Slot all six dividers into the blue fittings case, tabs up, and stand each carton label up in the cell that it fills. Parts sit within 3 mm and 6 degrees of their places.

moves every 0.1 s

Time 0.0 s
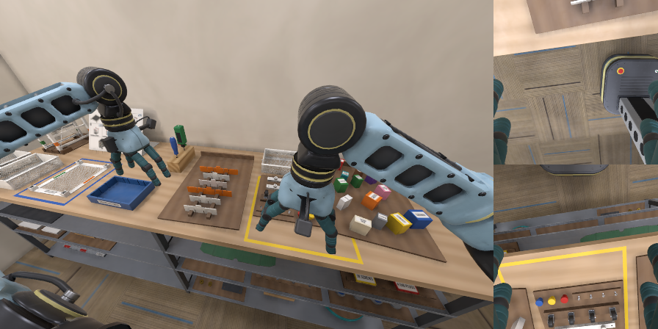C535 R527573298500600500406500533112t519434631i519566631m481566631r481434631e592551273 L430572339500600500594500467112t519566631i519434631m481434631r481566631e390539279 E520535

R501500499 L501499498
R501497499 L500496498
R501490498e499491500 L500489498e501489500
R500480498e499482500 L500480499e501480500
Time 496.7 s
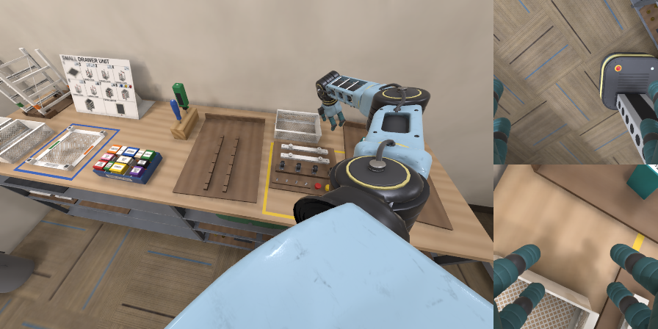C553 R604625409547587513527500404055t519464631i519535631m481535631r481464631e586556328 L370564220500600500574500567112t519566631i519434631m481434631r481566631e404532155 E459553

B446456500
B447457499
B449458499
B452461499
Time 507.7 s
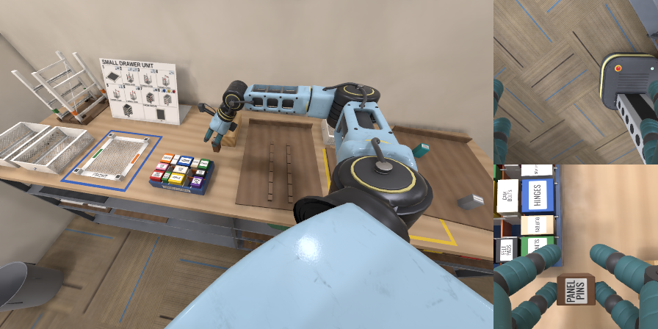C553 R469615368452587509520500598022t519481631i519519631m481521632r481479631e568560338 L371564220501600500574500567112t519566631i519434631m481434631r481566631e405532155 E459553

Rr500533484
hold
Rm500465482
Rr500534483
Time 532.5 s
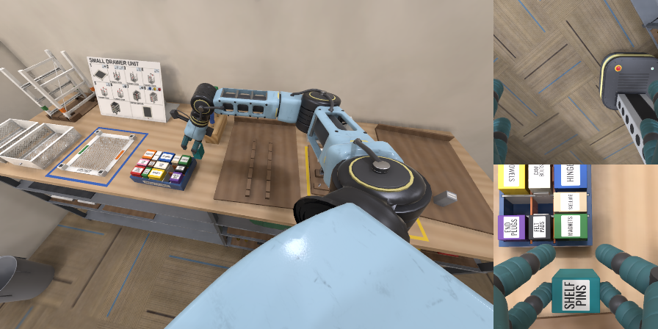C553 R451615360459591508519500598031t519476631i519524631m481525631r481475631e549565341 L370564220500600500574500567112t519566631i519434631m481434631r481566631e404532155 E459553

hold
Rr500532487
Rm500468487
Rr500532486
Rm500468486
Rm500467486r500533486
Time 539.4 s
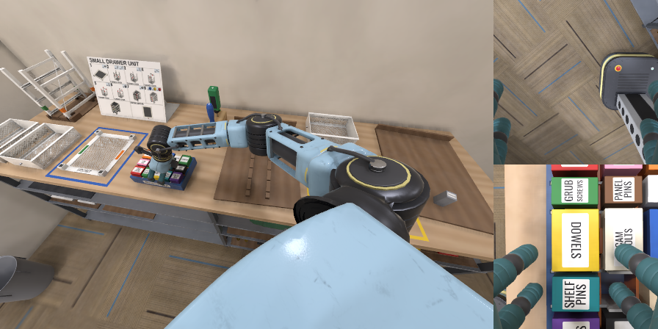C553 R418638342461592508518499598060t519462631i519538631m481537631r481463631e516575331 L370564220500600500574500567112t519566631i519434631m481434631r481566631e405532155 E459553

Ri500496500
R501498500
R502494500
R502485500i500499500
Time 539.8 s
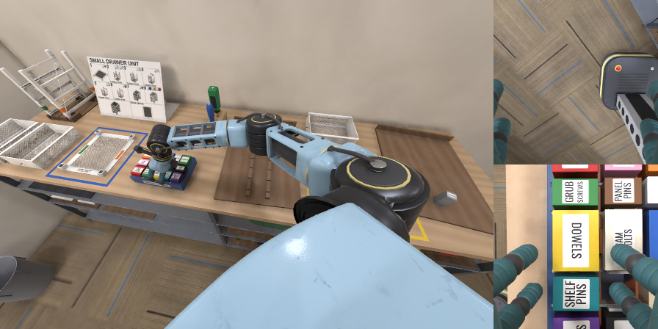C553 R419637342461592508518499598057t519462631i519536631m481537631r481462631e516575331 L371564220500600500574500567112t519566631i519434631m481434631r481566631e405532155 E459553

R509475500i500501500
R528468502500503500500i500502500
R549469505500506500500
R567478507500509501500
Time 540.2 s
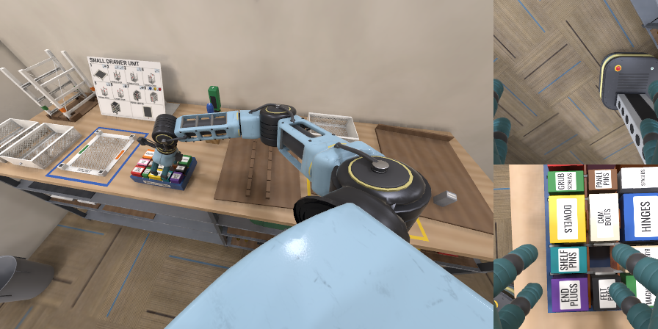C553 R426628343461592509521499598058t519462631i519537631m481537631r481462631e524571336 L371565220501600500574499567112t519566631i519434631m481434631r481566631e405532155 E459553

R576488507500510501500
R581495507499511500500
R581498507499511500500
R582500507499511500500
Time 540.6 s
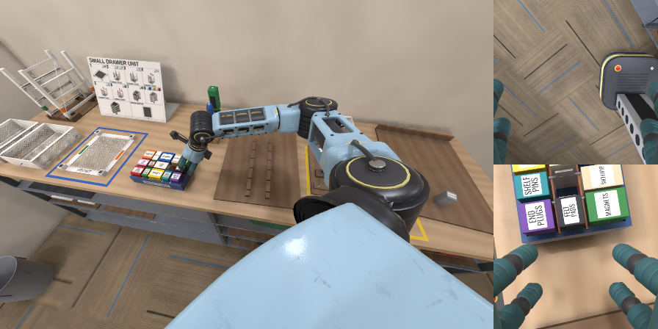C553 R454625346461591515534499594059t519462631i519537631m481537631r481462631e549569340 L370564220501600500574499567112t519566631i519434631m481434631r481566631e404532155 E459553

R582500507499511500500
R583501506499511499500
R581501506499511499500
R579501506499511499500
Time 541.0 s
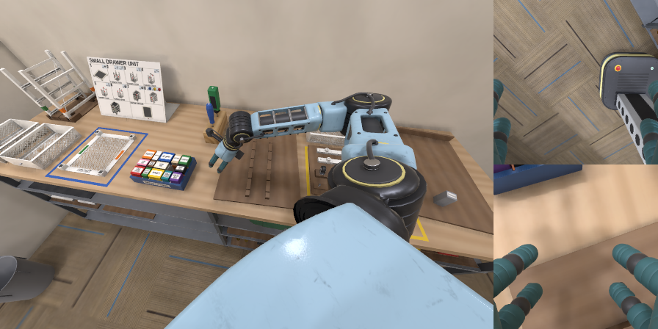C553 R481625348462591520546500589059t519462631i519537631m481537631r481462631e575563334 L370564220500600500574500567112t519566631i519434631m481434631r481566631e404532155 E459553

R571501506500510500500
R557501505500508500500
R539500503500505500500
R521500501499503499500
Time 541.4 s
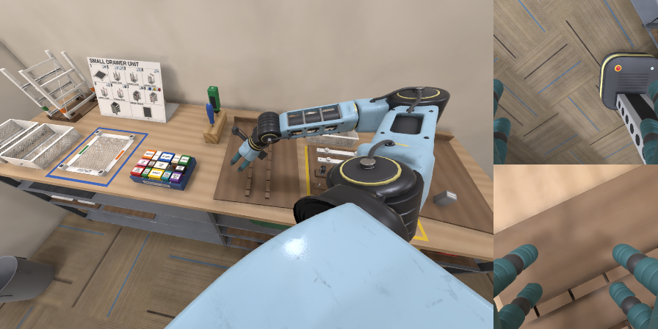C553 R499625351464590523553500585059t519462631i519537631m481537631r481462631e590554325 L370564220500600500574500567112t519566631i519434631m481434631r481566631e404532155 E459553

hold
R503500500
hold
hold
hold
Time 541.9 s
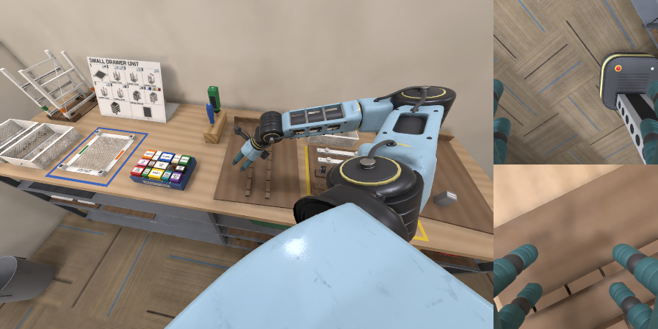C553 R500625351465591523554500584059t519462631i519537631m481537631r481462631e592553324 L370564220500600500574500567112t519566631i519434631m481434631r481566631e404532155 E459553

B498499500
B494496500
B490491500
B485487500
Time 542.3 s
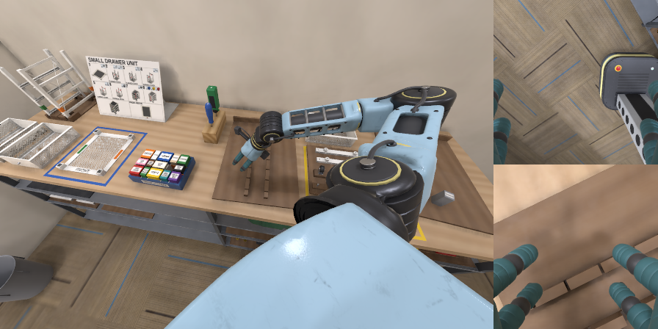C553 R501625350465591523554500584059t519462631i519537631m481537631r481462631e593553323 L371565220501600500574499567112t519566631i519434631m481434631r481566631e405532155 E459553

B480484500
B475481500
B471477500
B467473500
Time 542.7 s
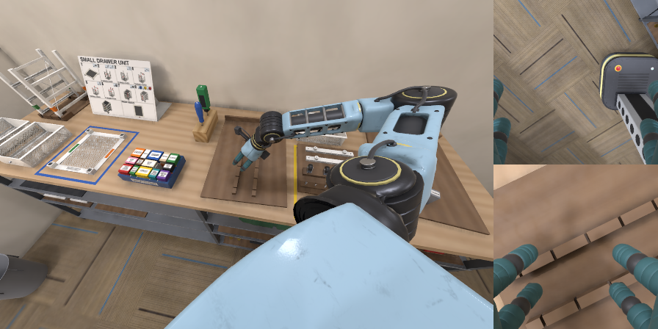C553 R501625350465591523554500584059t519462631i519537631m481537631r481462631e593553323 L370564220500600500574500567112t519566631i519434631m481434631r481566631e405532155 E459553

R502500500 B464470501
B460468501
B456465500
B453463500
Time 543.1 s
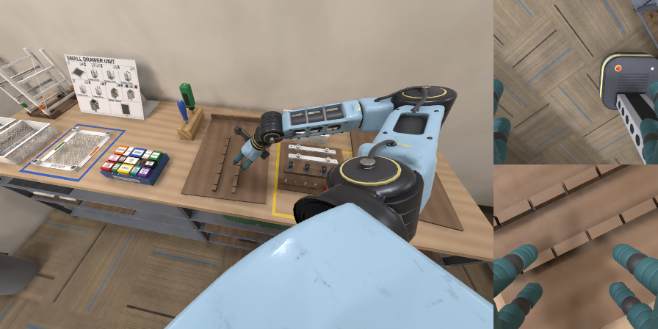C553 R501625350465591523554500584059t519462631i519537631m481537631r481462631e596553323 L370564220500600500574500567112t519566631i519434631m481434631r481566631e408532154 E459553

B451460500
B449458500
B446457500
B445456500
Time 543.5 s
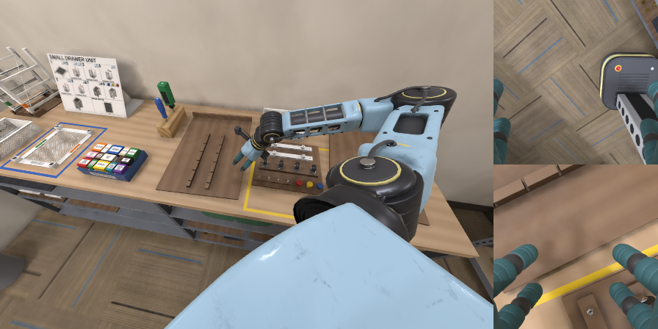C553 R501625350465591523554500584059t519462631i519537631m481537631r481462631e592553323 L370564220500600500574500567112t519566631i519434631m481434631r481566631e404532155 E459553

B444455500
B443454501
B442454501
B442454500
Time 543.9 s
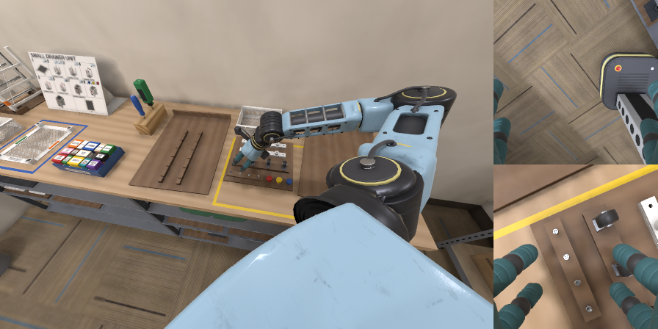C553 R501625351465591523554500584059t519462631i519537631m481537631r481462631e592553323 L370564220500600500574500567112t519566631i519434631m481434631r481566631e404532155 E459553

B443454500
B444454500
B445455500
B446457500
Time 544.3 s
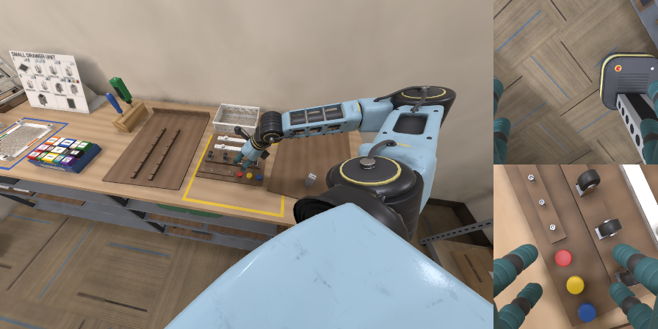C553 R500625351465591523554500584059t519462631i519537631m481537631r481462631e592553324 L370564220500600500574500567112t519566631i519434631m481434631r481566631e404532155 E459553

B448459501
B450460501
B453462500
B457465500
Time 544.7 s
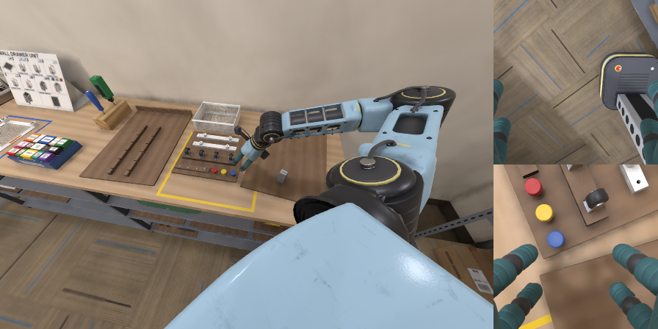C553 R500625351465591523554500584059t519462631i519537631m481537631r481462631e591553324 L370564220500600500574500567112t519566631i519434631m481434631r481566631e404532156 E459553

B460468500
B463471500
B467474500
B471477500
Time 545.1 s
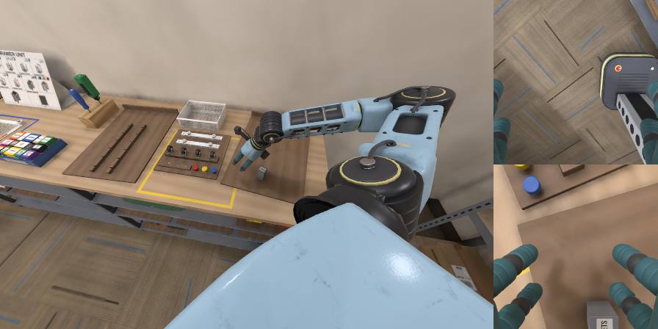C553 R500625351464591523554500584059t519462631i519537631m481537631r481462631e591553324 L370564220500600500574500567112t519566631i519434631m481434631r481566631e403532155 E459553

B476480500
B480484500
B485488500
B489491500
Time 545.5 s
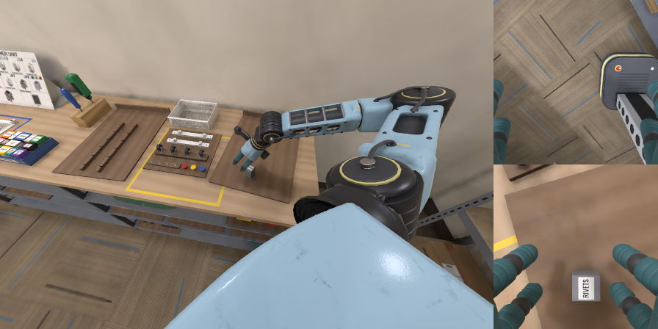C553 R500625351464591523554500584059t519462631i519537631m481537631r481462631e592553323 L370564220500600500574500567112t519566631i519434631m481434631r481566631e404531155 E458553

B494495500
hold
hold
hold
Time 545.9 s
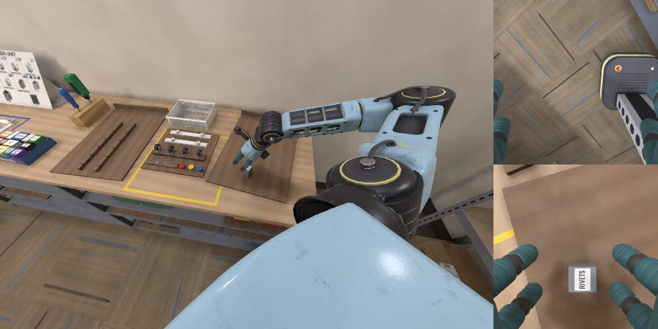C553 R500625351465591523554500584059t519462631i519537631m481537631r481462631e592553324 L370564220500600500574500567112t519566631i519434631m481434631r481566631e404531155 E459553

hold
hold
hold
hold
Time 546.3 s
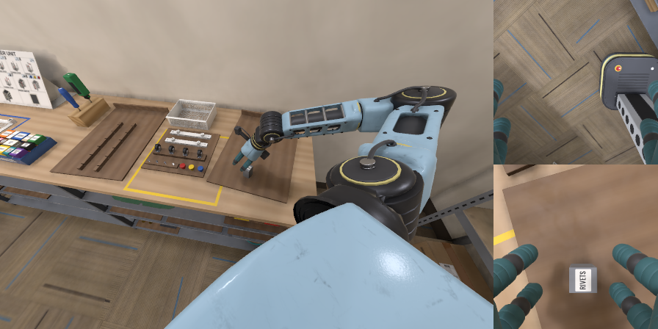C553 R501625351465591523554500584059t519462631i519537631m481537631r481462631e592553324 L370564220500600500574500567112t519566631i519434631m481434631r481566631e404532155 E459553

hold
R498498504t500505500i500495500m500495500r500505500
R497496507500499500500
R497499509t500505500i500495500m500495500r500505500
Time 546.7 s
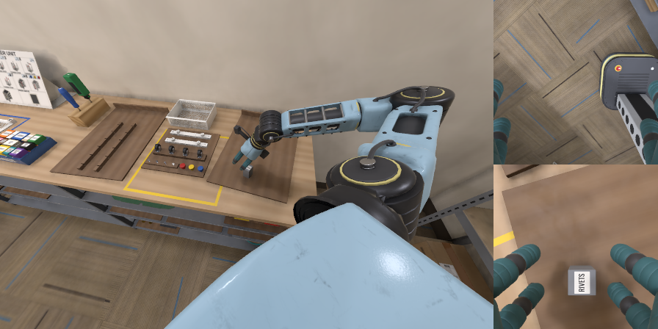C553 R500625352465591522554500584053t519465631i519535631m481535631r481465631e591553324 L370564220500600500574500567112t519566631i519434631m481434631r481566631e404532155 E459553

R497503508t500505500i500495500m500495500r500505500
R498504505i500495500m500495500r500505500
Rt500511498i500483497m500483497r500517497
Rt500504499i500494499m500494499r500506499
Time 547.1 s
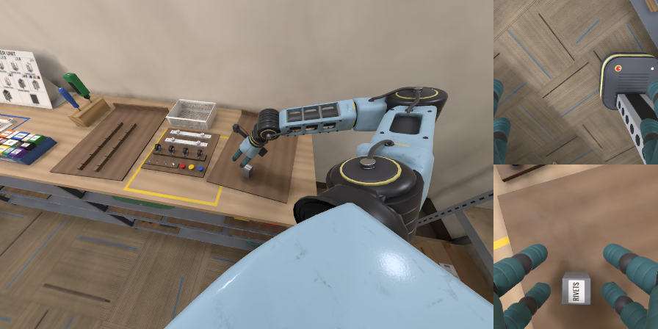C553 R499626354465591522553500585044t519470631i519530631m481530631r481470631e590554325 L370564220500600500574500567112t519566631i519434631m481434631r481566631e404532155 E459553

Rt500499500i500502500m500502500r500499500
hold
hold
R505511497r500497501
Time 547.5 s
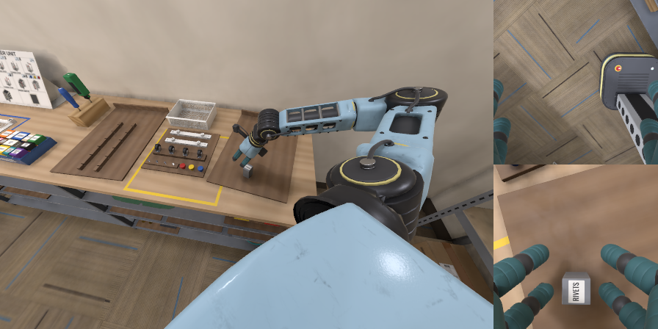C553 R499626354465591522553500585041t519471631i519528631m481529631r481472631e590554325 L370564220500600500574500567112t519566631i519434631m481434631r481566631e404532155 E459553

R508522495
R508530495500501500500
R505530496
R502521498
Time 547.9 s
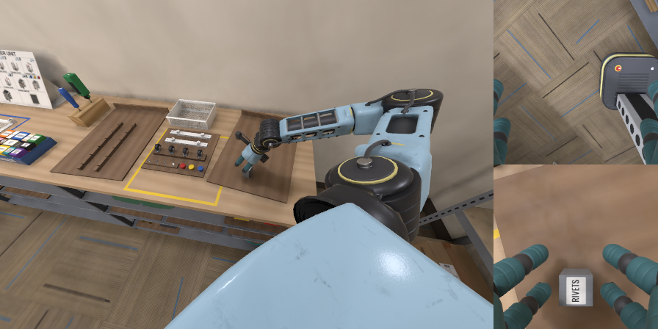C553 R501634353465591522554500584043t519471631i519529631m481530631r481470631e590556325 L370564220500600500574500567112t519566631i519434631m481434631r481566631e404532155 E459553

hold
R501503499
hold
hold
hold
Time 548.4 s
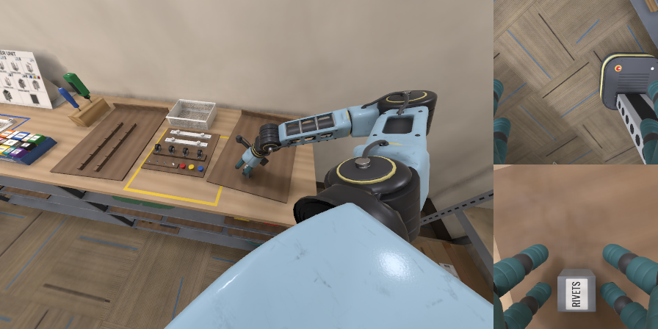C553 R501637353465591522554500584043t519471631i519529631m481530631r481470631e589557326 L370564220500600500574500567112t519566631i519434631m481434631r481566631e404532155 E459553

Rt500510500i500490500m500490500r500510500
Rt500506499i500491499m500491499r500510498
Rt500503500i500496500m500497500r500504500
Rt500504500i500496500m500499500r500505500
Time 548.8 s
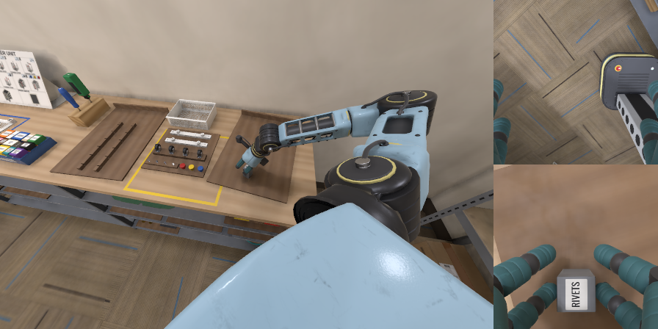C553 R501637353465591522554500584029t519477630i519522631m481524631r481477631e589557326 L370564220500600500574500567112t519566631i519434631m481434631r481566631e404532155 E459553

Rt500508498i500488496m500487496r500513496
Rt500517494i500475490m500474490r500526489
Rt500520491i500469484m500465484r500534483
Rt500513494i500479489m500468486r500531485
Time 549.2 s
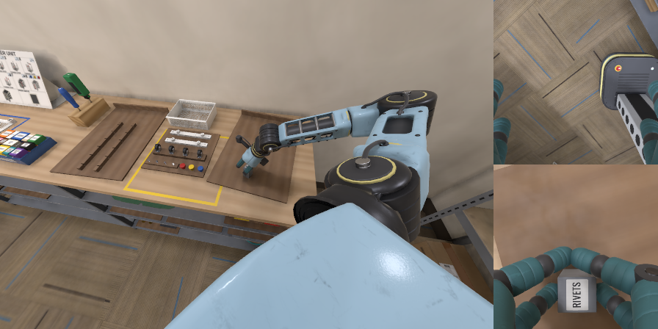C553 R501637353465591522554500584000t519491626i519502623m481522630r481479630e589557326 L370564220500600500574500567112t519566631i519434631m481434631r481566631e404532155 E459553

Rt500503499i500494498m500473489r500526489
Rt500489506i500517508m500497501r500501501
R500494499m500496501r500502501
R500483500t500491504m500495501
R496468500501499500500m500494500r500505500
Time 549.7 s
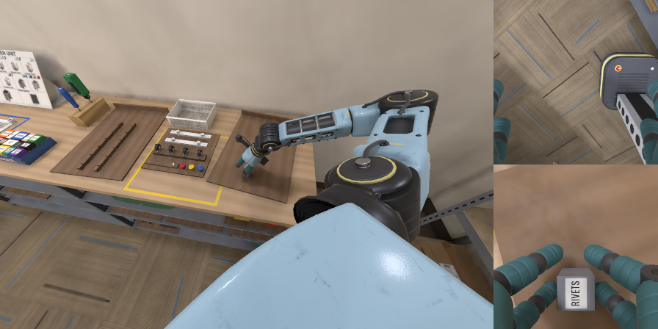C553 R501635353465591523554500584018t519482631i519516630m481523632r481477632e590556325 L370564220500600500574500567112t519566631i519434631m481434631r481566631e404532155 E459553

R488453500500497501500m500493499r500506499
R472448500500495500500
R454454500500491500500m500492498r500507498
R439467501500488500500r500508498
